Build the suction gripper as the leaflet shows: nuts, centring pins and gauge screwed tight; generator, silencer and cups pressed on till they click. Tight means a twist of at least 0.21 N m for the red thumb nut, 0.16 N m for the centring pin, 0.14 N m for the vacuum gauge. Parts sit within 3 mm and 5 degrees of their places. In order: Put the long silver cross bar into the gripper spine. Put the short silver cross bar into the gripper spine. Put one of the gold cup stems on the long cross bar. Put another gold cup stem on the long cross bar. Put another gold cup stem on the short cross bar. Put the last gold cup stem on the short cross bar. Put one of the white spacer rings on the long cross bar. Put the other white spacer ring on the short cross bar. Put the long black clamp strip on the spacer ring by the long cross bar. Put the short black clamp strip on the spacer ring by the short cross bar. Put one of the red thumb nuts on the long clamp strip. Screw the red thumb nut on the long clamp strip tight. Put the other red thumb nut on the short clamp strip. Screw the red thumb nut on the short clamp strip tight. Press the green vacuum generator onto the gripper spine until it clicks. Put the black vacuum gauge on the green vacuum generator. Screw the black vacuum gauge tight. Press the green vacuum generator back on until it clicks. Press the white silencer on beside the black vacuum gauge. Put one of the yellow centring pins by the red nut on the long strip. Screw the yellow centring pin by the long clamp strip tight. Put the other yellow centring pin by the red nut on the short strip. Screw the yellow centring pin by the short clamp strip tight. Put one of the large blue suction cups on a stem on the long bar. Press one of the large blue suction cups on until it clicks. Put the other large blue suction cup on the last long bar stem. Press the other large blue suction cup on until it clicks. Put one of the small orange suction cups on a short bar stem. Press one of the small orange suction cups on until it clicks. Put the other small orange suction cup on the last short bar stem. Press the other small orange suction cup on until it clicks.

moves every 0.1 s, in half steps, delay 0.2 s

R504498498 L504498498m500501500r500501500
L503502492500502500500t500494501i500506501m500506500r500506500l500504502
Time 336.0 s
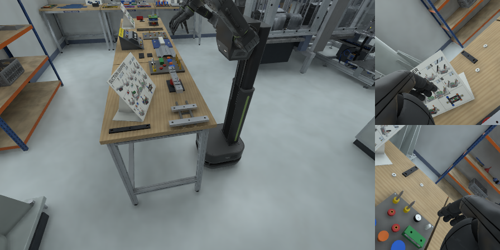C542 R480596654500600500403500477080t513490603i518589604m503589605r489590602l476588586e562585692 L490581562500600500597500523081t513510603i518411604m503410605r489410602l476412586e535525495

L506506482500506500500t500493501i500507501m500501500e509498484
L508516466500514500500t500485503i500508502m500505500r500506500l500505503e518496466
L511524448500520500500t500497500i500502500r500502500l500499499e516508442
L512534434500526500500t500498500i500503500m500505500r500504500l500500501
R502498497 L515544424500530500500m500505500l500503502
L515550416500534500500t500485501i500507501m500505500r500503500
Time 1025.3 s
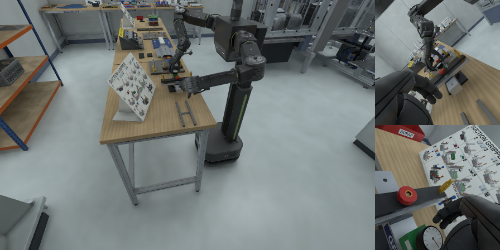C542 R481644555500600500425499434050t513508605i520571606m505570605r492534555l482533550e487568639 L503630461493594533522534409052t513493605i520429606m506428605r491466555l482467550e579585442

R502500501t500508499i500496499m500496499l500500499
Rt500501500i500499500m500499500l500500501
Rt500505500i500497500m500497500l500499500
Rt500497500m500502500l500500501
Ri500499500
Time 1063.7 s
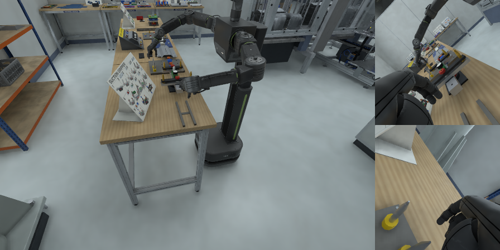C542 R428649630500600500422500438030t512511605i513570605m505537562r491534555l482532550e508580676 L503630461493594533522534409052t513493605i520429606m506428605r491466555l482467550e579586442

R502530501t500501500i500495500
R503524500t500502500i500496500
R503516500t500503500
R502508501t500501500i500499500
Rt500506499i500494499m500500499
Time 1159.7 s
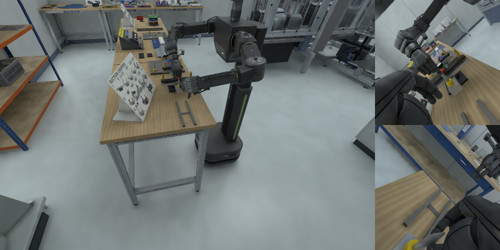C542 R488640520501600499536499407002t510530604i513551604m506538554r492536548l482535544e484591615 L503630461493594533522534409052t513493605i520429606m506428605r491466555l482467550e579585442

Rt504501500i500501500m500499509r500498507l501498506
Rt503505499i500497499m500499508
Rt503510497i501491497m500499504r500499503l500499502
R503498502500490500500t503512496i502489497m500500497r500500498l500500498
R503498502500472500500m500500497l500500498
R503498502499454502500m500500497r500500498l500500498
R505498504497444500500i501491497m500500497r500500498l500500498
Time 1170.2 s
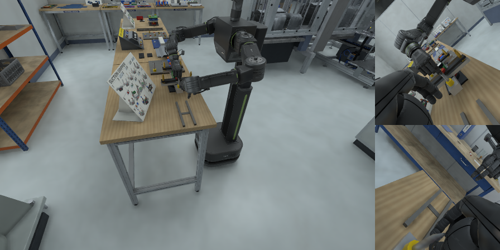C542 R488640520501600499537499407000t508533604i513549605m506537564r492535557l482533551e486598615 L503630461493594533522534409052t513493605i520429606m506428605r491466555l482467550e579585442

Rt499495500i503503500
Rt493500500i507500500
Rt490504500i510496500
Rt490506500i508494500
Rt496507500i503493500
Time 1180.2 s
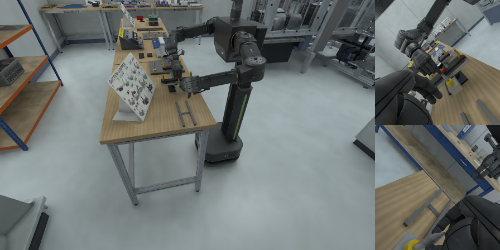C542 R489640520501600499537499407007t511526604i514554605m506537564r492535558l482533551e486598615 L503630461492594533522534409052t513493605i520429606m506428605r491466555l482467550e579585442

Rt490506500i508494500
Rt497507500i504493500
Rt504509499i498492498
Rt509510499i495490497
Rt510506500i495493498
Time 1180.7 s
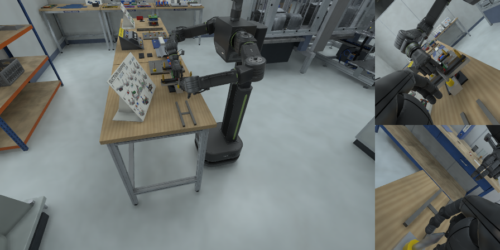C542 R488640520501600499537499407000t502533604i523547605m506537564r492535558l482533551e486598615 L503630461493594533522534409052t513493605i520429606m506428605r491466555l482467550e579585442

hold
Rt506503499i497495498
Rt506503498
Rt507503498i497495497
Rt507504498
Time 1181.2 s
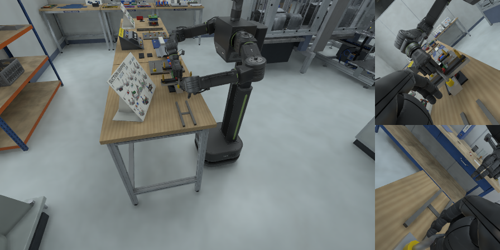C542 R489640520501600499537499407000t506536604i519546605m506537564r492535558l482533551e486598615 L503630461492594533522534409052t513493605i520429606m506428605r491466555l482467550e579585442

Rt508504498i497494497
hold
Rt507506498
Rt503496501i498502500
Rt502493501i498505500
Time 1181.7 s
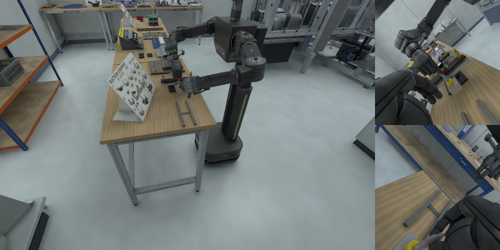C542 R489640520501600499537499407000t509533603i514548605m506537564r492535558l482533551e486598615 L503630461493594533522534409052t513493605i520429606m506428605r491466555l482467550e579585442

Rt502491501i498506500
Rt499494500i501504500
Rt494498500i505501500
Rt490503500i509497500
Rt490506500i510495500
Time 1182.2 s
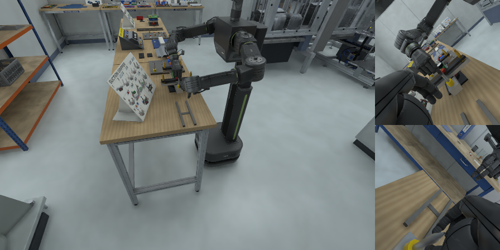C542 R488640520501600499537499407008t510525604i514554605m506537564r492535558l482533551e486598615 L503630461493594533522534409052t513493605i520429606m506428605r491466555l482467550e579585442

Rt494507500i506494500
Rt501508499i500493499
Rt508510499i496490498
Rt510510498i495490497
Rt508504499i496494498
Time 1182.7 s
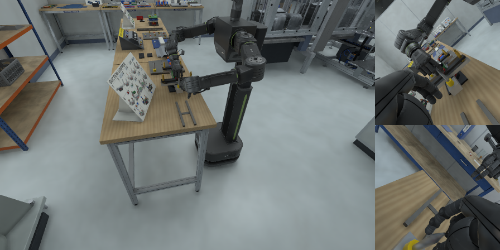C542 R488640520501600499537499407000t503535604i522546604m506537564r492535558l482533551e486598615 L503630461493594533522534409052t513493605i520429606m506428605r491466555l482467550e579585442

hold
Rt507503499
Ri497495497
Rt508504498i496495497
Rt508504498i496494497
Rt509505498
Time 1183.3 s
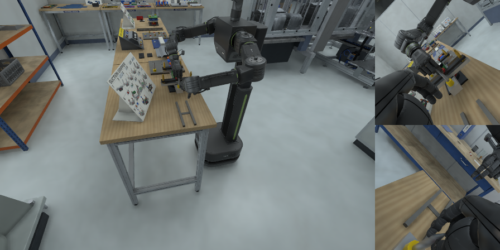C542 R489640520501600499537499407000t506535604i518547605m506537564r492535558l482533551e486598615 L503630461492594533522534409052t513493605i520429606m506428605r491466555l482467550e579585442

hold
hold
Rt504495500i499503500
Rt503492500i498506500
Ri499506500
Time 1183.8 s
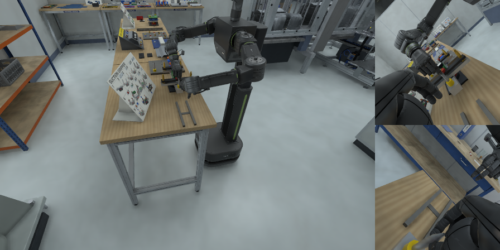C542 R488640520501600499537499407000t509533604i514549605m506537564r492535558l482533551e486598615 L503631461493594533522534409052t513493605i520429606m506428605r491466555l482467550e579585442

Rt497496500i503503500
R503500502t492501500i508499500
Rt489505500i510495500
Rt492507501i508494500
Rt498507500i502493499
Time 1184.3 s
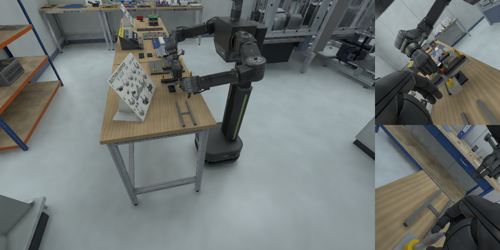C542 R489640520501600499537499407007t506526604i518554605m506537564r492535558l482533551e486598615 L503630461493594533522534409052t513493605i520429606m506428605r491466555l482467550e579585442

Rt505509499i497492498
Rt509510498i494490497
Rt509505500i496494499
hold
Rt508504499i497495498
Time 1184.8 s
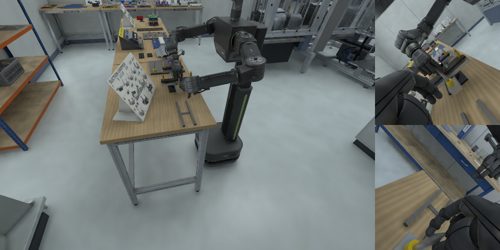C542 R489640520501600499537499407000t504535604i520546604m506537564r492535558l482533551e486598615 L503630461493594533522534409052t513493605i520429606m506428605r491466555l482467550e579585442

Rt506503498
Rt507504498i497495497
Ri497494497
Rt508505498
Ri498493497
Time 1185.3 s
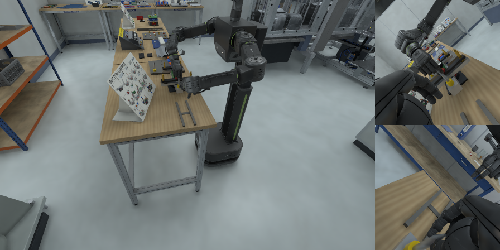C542 R489640520501600499537499407000t507535603i517547605m506537564r492535558l482533551e486598615 L503630461492594533522534409052t513493605i520429606m506428605r491466555l482467550e579585442

hold
Rt503496500i498503500
Rt502493500i498505500
Rt502492500i499506500
Rt498495500i502504500
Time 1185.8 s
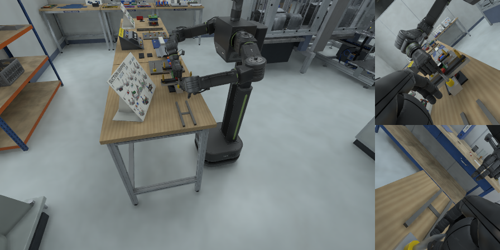C542 R489640520501600499537499407000t511531604i513550605m506537564r492535558l482533551e486598615 L503630461492594533522534409052t513493605i520429606m506428605r491466555l482467550e579585442

Rt493499500i506501500
Rt489504500i509497500
Rt490506500i509494500
Rt496507501i505494500
Rt503508500i499492499
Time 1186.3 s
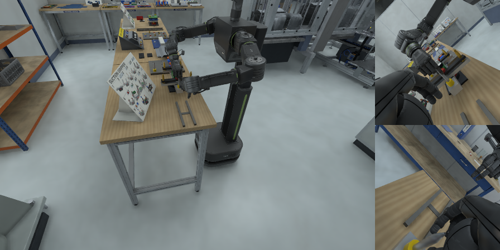C542 R489640520501600499537499407005t503527604i520553605m506537564r492535558l482533551e486598615 L503630461493594533522534409052t513493605i520429606m506428605r491466555l482467550e579585442

Rt508510499i495490497
Rt509509498i495490497
Rt507503499i496495498
hold
Rt507503499
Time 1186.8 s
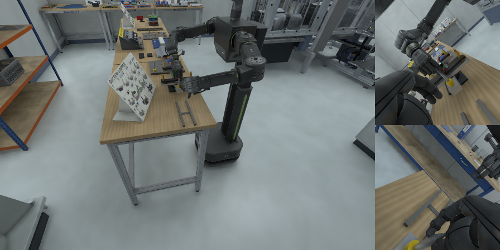C542 R489640520501600499537499407000t505536604i520545605m506537564r492535558l482533551e486598615 L503630461492594533522534409052t513493605i520429606m506428605r491466555l482467550e579585442

Ri498495498
Rt508504498i497495497
hold
Rt508505498i497494497
Rt508506498
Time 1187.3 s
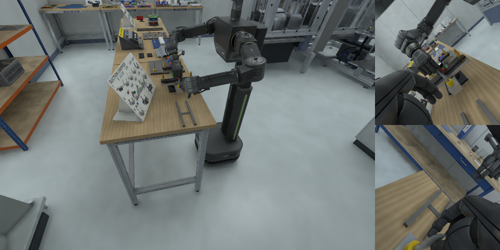C542 R489640520501600499537499407000t506534603i517547605m506537564r492535558l482533551e486598615 L503630461492594533522534409052t513493605i520429606m506428605r491466555l482467550e579585442

hold
Rt504494501i499504501
Rt503492501i499506501
Rt501492500i500506500
Rt495496500i504503500
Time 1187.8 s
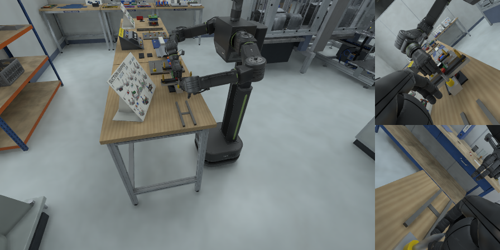C542 R489640520501600499537499407001t510531604i513550605m506537564r492535558l482533551e486598615 L503630461493594533522534409052t513493605i520429606m506428605r491466555l482467550e579585442

Rt491501500i509499500
Rt489505500i510495500
Rt493507500i507493500
Rt500508500i501493499
Rt506510499i496491498
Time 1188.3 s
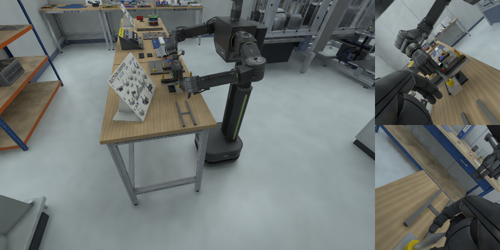C542 R489640520501600499537499407004t502528604i522551605m506537564r492535558l482533551e486598615 L503630461493594533522534409052t513493605i520429606m506428605r491466555l482467550e579585442

Rt509510499i494490497
Rt508505499i496494498
Rt508504499i497495498
hold
Rt508504499i498495498
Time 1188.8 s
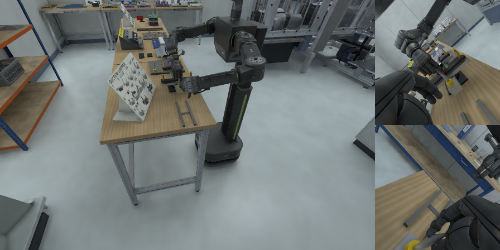C542 R489640520501600499537499407000t505535604i519546605m506537564r492535558l482533551e486598615 L503630461492594533522534409052t513493605i520429606m506428605r491466555l482467550e579585442

Rt508504498i497495497
Ri497494497
Rt508505498i497493497
Rt508506498
hold
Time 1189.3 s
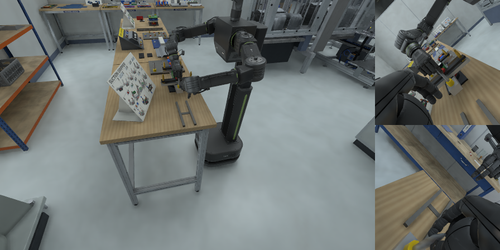C542 R489640520501600499537499407000t507534603i516548605m506537564r492535558l482533551e486598615 L503630461493594533522534409052t513493605i520429606m506428605r491466555l482467550e579585442

Rt504495501i498503500
Rt504492501i499506500
Ri499506500
Rt498496500i503504500
Rt492500500i507500500
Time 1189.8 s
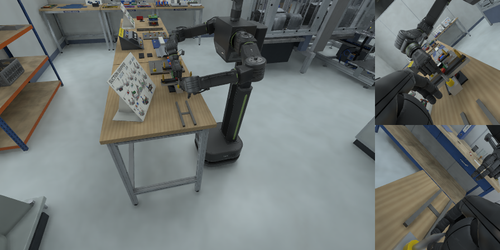C542 R489640520501600499537499407004t511528604i513552605m506537564r492535558l482533551e486598615 L503630461493594533522534409052t513493605i520429606m506428605r491466555l482467550e579585442

Rt489504500i510496500
Rt490506500i508494500
Rt497507499i503493499
Rt504509499i497492498
Rt509510498i495490497
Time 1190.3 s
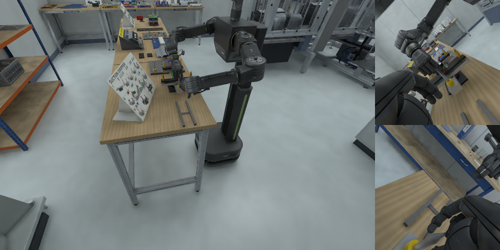C542 R489640520501600499537499407002t500529605i523550605m506537564r492535558l482533551e486598615 L503630461493594533522534409052t513493605i520429606m506428605r491466555l482467550e579585442

Rt510506500i496493499
Ri497495499
Rt508504499i497495498
hold
Rt507504498i497495497
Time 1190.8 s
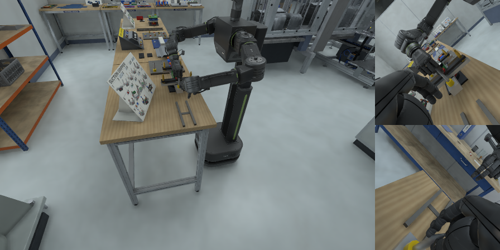C542 R489640520501600499537499407000t506535604i520546605m506537564r492535558l482533551e486598615 L503630461492594533522534409052t513493605i520429606m506428605r491466555l482467550e579585442

hold
Rt508505498i497494497
hold
Rt508506497
Rt504496500i498502500
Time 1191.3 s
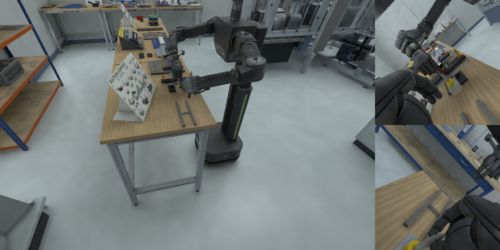C542 R489640520501600499537499407000t507534604i516548605m506537564r492535558l482533551e486598615 L503630461492594533522534409052t513493605i520429606m506428605r491466555l482467550e579585442

Rt503493500i498505500
Rt503492501i498506500
Rt500494501i501504500
Rt494498500i505501500
Rt490502500i509497500
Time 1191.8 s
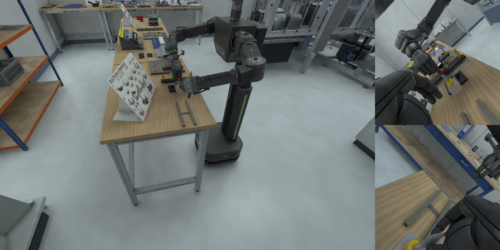C542 R489640520501600499537499407006t511527604i513553605m506537564r492535558l482533551e486598615 L503630461493594533522534409052t513493605i520429606m506428605r491466555l482467550e579585442

Rt489506500i509495500
Rt494507500i506494500
Rt501508500i500493499
Rt508510499i496491498
Rt510510498i495490497
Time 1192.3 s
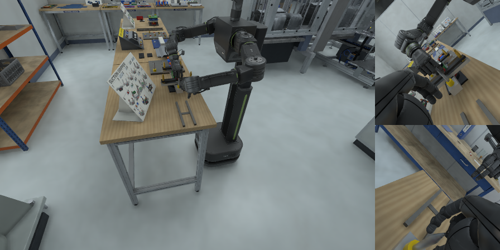C542 R489640520501600499537499407000t500531604i524549605m506537564r492535558l482533551e486598615 L503630461493594533522534409052t513493605i520429606m506428605r491466555l482467550e579585442

Rt508504499i496494498
Ri497495498
Rt506502499
Rt507503499i497495498
Ri497495497
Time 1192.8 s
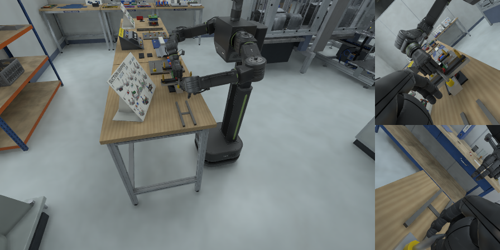C542 R489640520501600499537499407000t506536604i519545605m506537564r492535558l482533551e486598615 L503630461492594533522534409052t513493605i520429606m506428605r491466555l482467550e579585442

Rt508504498i497495497
Rt508505498i497494497
hold
Rt508505498
Rt504493501i499504500
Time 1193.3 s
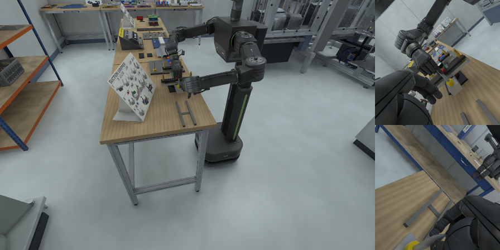C542 R489640520501600499537499407000t508535603i514548604m506537564r492535558l482533551e486598615 L503631461493594533522534409052t513493605i520429606m506428605r491466555l482467550e579585442

Rt503490501i499507500
Ri500506500
Rt497495500i503503500
Rt492500500i508499500
Rt490505500i510495500
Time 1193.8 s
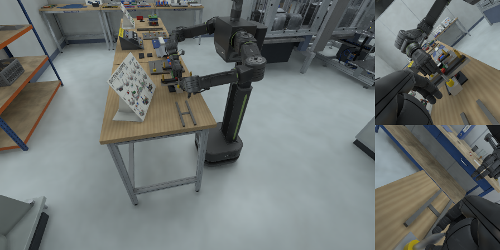C542 R489640520501600499537499407007t511526604i514554604m506537564r492535558l482533551e486598615 L503630461492594533522534409052t513493605i520429606m506428605r491466555l482467550e579585442

Rt492507500i508494500
Rt498508500i502493500
Rt505509500i497492499
Rt509510499i495490497
Rt509505500i496494498
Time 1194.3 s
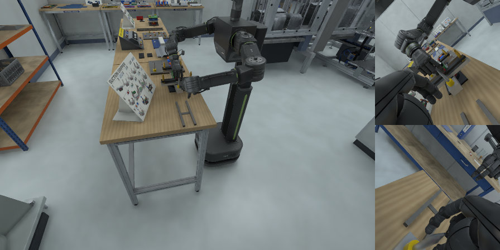C542 R489640520501600499537499407000t502534604i522546605m506537564r492535558l482533551e486598615 L503630461493594533522534409052t513493605i520429606m506428605r491466555l482467550e579585442

hold
Rt508504499i497495498
Ri497495498
Rt508505498i496495497
Rt509505498
Rt509506497i497494497
Rt509506497
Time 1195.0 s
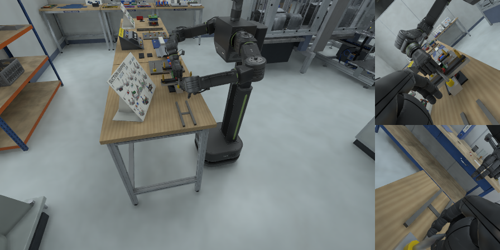C542 R489640520501600499537499407000t505534604i517547605m506537564r492535558l482533551e486598615 L503630461492594533522534409052t513493605i520429606m506428605r491466555l482467550e579585442

Rt509506498
Rt505495501i499502500
Rt505492501i499505500
Rt504491501i498506500
Rt500495500i502504500
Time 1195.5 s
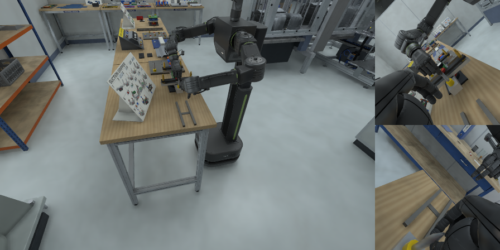C542 R488640520501600499537499407000t508531603i514550605m506537564r492535558l482533551e486598615 L502631461493594533522534409052t513493605i520429606m506428605r491466555l482467550e579585442

Rt494499500i506501500
Rt490504500i510497500
Rt490506500i509494500
Rt495507500i504494500
Rt502508500i498492499
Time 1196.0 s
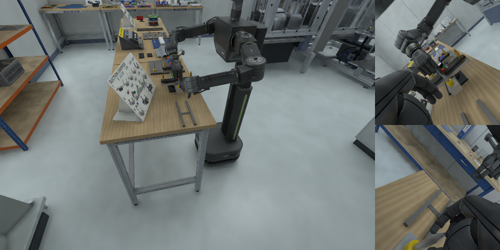C542 R489640520501600499537499407005t504527604i521553605m506537564r492535558l482533551e486598615 L503631461493594533522534409052t513493605i520429606m506428605r491466555l482467550e579585442

Rt508510499i495490498
Rt509509499i495490497
Rt508504499i497495498
hold
R500500503t508504499
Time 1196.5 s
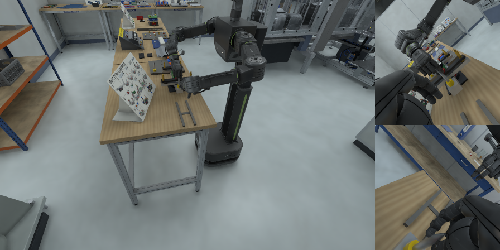C542 R489640520501600499537499407000t504534604i520545605m506537564r492535558l482533551e486598615 L503630461492594533522534409052t513493605i520429606m506428605r491466555l482467550e579585442

Rt508505499i497495498
Rt508505499
Rt509505498
Ri498494497
Rt509506498
